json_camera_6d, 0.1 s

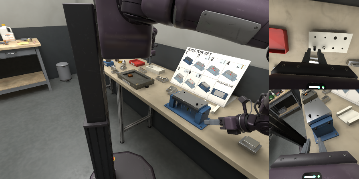R 343 149 642, -50 18 85, 86 4 50, 26. L 138 -261 1339, 0 87 49, 61 39 -69, 24. Base. Camera 510, 1 -87 -49
{"right": {"position": [0.343, 0.149, 0.642], "rotation": [-0.050, -0.984, 0.174, 0.864, 0.044, 0.502], "gripper": 0.026}, "left": {"position": [0.138, -0.261, 1.339], "rotation": [0.796, -0.296, 0.529, 0.606, 0.395, -0.691], "gripper": 0.024}, "base": [0.000, 0.000, 0.000]}

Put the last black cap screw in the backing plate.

{"right": {"position": [0.343, 0.149, 0.642], "rotation": [-0.050, -0.984, 0.173, 0.864, 0.044, 0.502], "gripper": 0.026}, "left": {"position": [0.139, -0.257, 1.342], "rotation": [0.796, -0.295, 0.529, 0.606, 0.395, -0.691], "gripper": 0.024}, "base": [0.000, 0.000, 0.000]}
